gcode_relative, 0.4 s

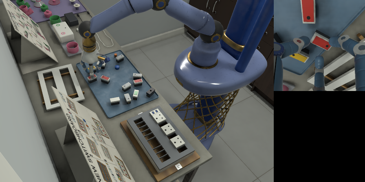R 606 -194 65, -1 1 -100, 99 11 -1, 39, tips 0 -27 147, 24 14 146, -24 14 147. Base. Camera 891 677 927, -36 -57 -74, -87 49 5

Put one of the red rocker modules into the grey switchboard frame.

G91 G1 X1.2 Y0.0 Z-10.1 A-0.6 B-0.5 C-0.5 S38.8
